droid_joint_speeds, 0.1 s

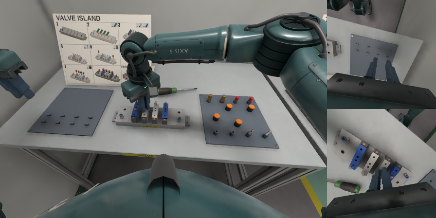R joints 98 1 -101 80 -79 81 -145, 443 66 65, -1 0 -100, -66 75 0, 8. L joints 104 76 -91 102 -84 101 -158, 415 410 155, 0 0 -100, 7 100 0, 24. Torso joints 359. Base. Head 0 48. Camera 108 0 429, 67 0 -74, 0 -100 0

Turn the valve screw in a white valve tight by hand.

[0.06, 0.01, -0.07, 0.03, 0.07, -0.09, 2.10, 1.00, 0.00, 0.01, 0.00, 0.01, 0.00, 0.00, 0.00, 0.78, 0.000, 0.000, 0.000, 0.00, 0.00, 0.00]
